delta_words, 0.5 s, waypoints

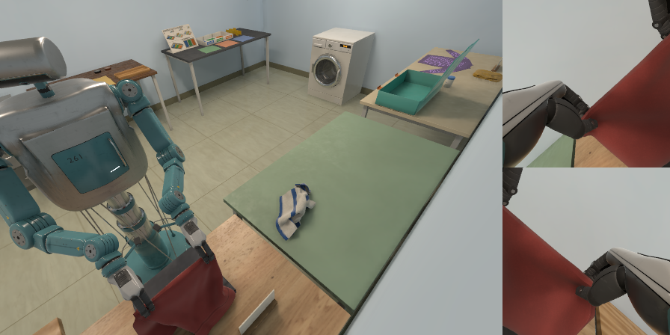R -349 744 245, 28 91 -30, 62 -41 -67, 4, tips 16 39 123, 20 58 125, 4 58 125. L -200 743 386, 28 91 -29, -63 41 66, 3, tips 17 -37 123, 19 -56 125, 4 -55 124. Base. Camera 1745, -4 67 74, 100 7 0

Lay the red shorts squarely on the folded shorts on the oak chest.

R left 9 down 14 away 10 tipnear 2 tipright 2 close 4t502524489i500483493m500491496 L left 10 down 13 away 10 tipnear 2 tipright 2 close 3t501474489i500518492m501509496 B500500500
